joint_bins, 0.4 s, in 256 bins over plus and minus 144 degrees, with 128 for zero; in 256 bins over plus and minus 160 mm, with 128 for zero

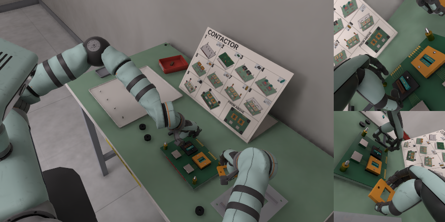R joints 75 59 -52 78 127 -79 -18, 601 -200 940, 0 0 -100, 36 93 0, 38, tips 13 14 105, 19 64 105, 3 65 105. L joints 117 29 -106 87 91 -72 117, 576 -24 917, -1 0 -100, -100 -7 1, 22, tips 13 -15 91, 14 -63 91, 5 -36 63. Torso joints 201. Base. Camera 211 -488 1647, 36 61 -70, 86 -51 0

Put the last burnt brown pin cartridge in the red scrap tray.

128 127 129 124 132 123 122 75 128 128 128 128 128 128 128 128 128 126 127 127 128 126 129 129 68 128 128 128 128 128 128 128 128 128 128 128 128 128
